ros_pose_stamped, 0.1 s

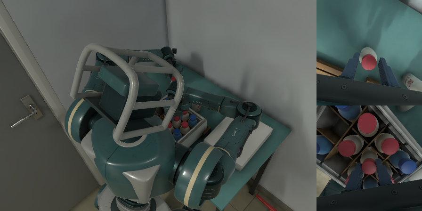R 378 66 902, 6 6 -100, 67 -74 0, 29. L 621 219 883, 26 0 -97, -2 -100 0, 42. Base. Camera -251 -338 1883, 51 40 -76, 53 -84 -9
right_pose: {position: {x: 0.3777, y: 0.0657, z: 0.9019}, orientation: {x: -0.932, y: -0.359, z: -0.040, w: 0.015}}
right_gripper: {position: 0.0291}
left_pose: {position: {x: 0.6210, y: 0.2189, z: 0.8833}, orientation: {x: 0.991, y: -0.009, z: 0.130, w: 0.001}}
left_gripper: {position: 0.0421}
base: {forward: 0.0000, left: 0.0000, turn_left: 0.000}

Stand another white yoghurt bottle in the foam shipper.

right_pose: {position: {x: 0.3790, y: 0.0661, z: 0.8999}, orientation: {x: -0.932, y: -0.359, z: -0.040, w: 0.015}}
right_gripper: {position: 0.0004}
left_pose: {position: {x: 0.6209, y: 0.2189, z: 0.8834}, orientation: {x: 0.991, y: -0.009, z: 0.130, w: 0.001}}
base: {forward: -0.0002, left: 0.0000, turn_left: 0.000}
